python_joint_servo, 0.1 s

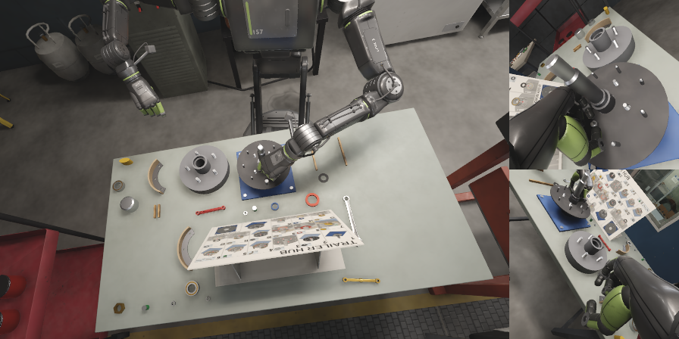R joints 84 109 -90 122 108 -51 -34, 321 -403 1014, 1 -1 -100, 77 64 0, 15, tips 17 26 106, 17 68 108, 6 44 74, -10 40 66, -21 39 60. L joints 59 27 -66 89 73 -62 -16, 501 16 922, -2 0 -100, -36 93 1, 6, tips 19 -32 107, 18 -62 106, 7 -44 68, -10 -40 60, -22 -40 55. Torso joints 473. Base. Camera 857 77 1761, -39 -14 -91, -9 99 -11
right.servo_j([1.460, 1.896, -1.566, 2.131, 1.880, -0.890, -0.595])
right.gripper.move(0.015)
right.move_thumb(0.017, 0.026, 0.106)
right.move_index(0.017, 0.068, 0.108)
right.move_middle(0.006, 0.044, 0.074)
right.move_ring(-0.010, 0.040, 0.066)
right.move_little(-0.021, 0.039, 0.060)
left.servo_j([1.034, 0.468, -1.151, 1.545, 1.280, -1.086, -0.288])
left.gripper.move(0.006)
left.move_thumb(0.019, -0.032, 0.107)
left.move_index(0.018, -0.062, 0.106)
left.move_middle(0.007, -0.044, 0.068)
left.move_ring(-0.010, -0.040, 0.060)
left.move_little(-0.022, -0.040, 0.055)
torso.move(0.473)
base.move(0.000, 0.000, 0.000)

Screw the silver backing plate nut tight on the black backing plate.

right.servo_j([1.460, 1.897, -1.566, 2.131, 1.880, -0.890, -0.596])
right.gripper.move(0.014)
right.move_index(0.017, 0.067, 0.108)
right.move_middle(0.006, 0.043, 0.074)
right.move_little(-0.022, 0.039, 0.059)
left.servo_j([0.961, 0.477, -1.114, 1.689, 0.943, -1.121, 0.193])
left.move_thumb(0.018, -0.032, 0.106)
left.move_middle(0.007, -0.044, 0.067)
left.move_little(-0.021, -0.040, 0.055)
